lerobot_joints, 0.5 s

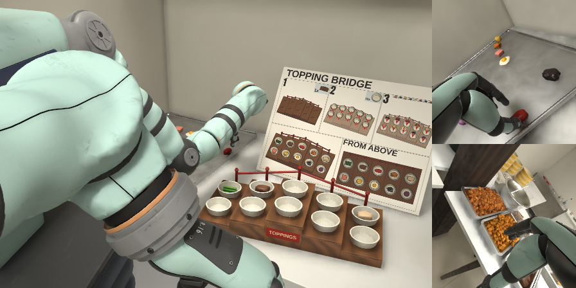R joints 80 83 -64 141 -143 94 -127, 390 -210 284, 0 0 -100, 100 0 0, 81, tips 13 -10 103, 18 89 104, 3 89 105. L joints 31 13 71 85 -19 -116 127, 237 655 43, 8 19 -98, 93 -37 0, 14, tips 13 -21 105, 13 -58 105, 6 -37 62. Torso joints 325. Base. Camera 420 -430 557, -18 89 -43, 98 19 0
{"right_j1.pos": 79.5, "right_j2.pos": 83.3, "right_j3.pos": -64.4, "right_j4.pos": 141.1, "right_j5.pos": -142.9, "right_j6.pos": 93.6, "right_j7.pos": -127.1, "right_grip.pos": 100, "right_thumb_x.pos": 12.6, "right_thumb_y.pos": -10.3, "right_thumb_z.pos": 103.3, "right_index_x.pos": 17.8, "right_index_y.pos": 89.0, "right_index_z.pos": 104.3, "right_middle_x.pos": 3.4, "right_middle_y.pos": 89.5, "right_middle_z.pos": 105.3, "left_j1.pos": 30.7, "left_j2.pos": 12.8, "left_j3.pos": 70.5, "left_j4.pos": 85.2, "left_j5.pos": -19.4, "left_j6.pos": -116.4, "left_j7.pos": 127.1, "left_grip.pos": 17, "left_thumb_x.pos": 12.9, "left_thumb_y.pos": -20.7, "left_thumb_z.pos": 104.8, "left_index_x.pos": 12.7, "left_index_y.pos": -57.7, "left_index_z.pos": 105.2, "left_middle_x.pos": 5.8, "left_middle_y.pos": -36.9, "left_middle_z.pos": 61.9, "t1.pos": 325.3, "forward.pos": 0.0, "left.pos": 0.0, "turn_left.pos": 0.0}

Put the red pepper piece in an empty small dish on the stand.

{"right_j1.pos": 79.5, "right_j2.pos": 83.3, "right_j3.pos": -64.4, "right_j4.pos": 141.1, "right_j5.pos": -142.9, "right_j6.pos": 93.6, "right_j7.pos": -127.1, "right_grip.pos": 100, "right_thumb_x.pos": 12.6, "right_thumb_y.pos": -10.3, "right_thumb_z.pos": 103.3, "right_index_x.pos": 17.8, "right_index_y.pos": 89.0, "right_index_z.pos": 104.3, "right_middle_x.pos": 3.4, "right_middle_y.pos": 89.5, "right_middle_z.pos": 105.3, "left_j1.pos": 30.1, "left_j2.pos": 12.8, "left_j3.pos": 70.6, "left_j4.pos": 84.3, "left_j5.pos": -19.4, "left_j6.pos": -115.3, "left_j7.pos": 127.4, "left_grip.pos": 18, "left_thumb_x.pos": 13.1, "left_thumb_y.pos": -20.5, "left_thumb_z.pos": 104.8, "left_index_x.pos": 12.7, "left_index_y.pos": -57.7, "left_index_z.pos": 105.2, "left_middle_x.pos": 5.7, "left_middle_y.pos": -37.0, "left_middle_z.pos": 61.2, "t1.pos": 325.3, "forward.pos": 0.0, "left.pos": 0.0, "turn_left.pos": 0.0}
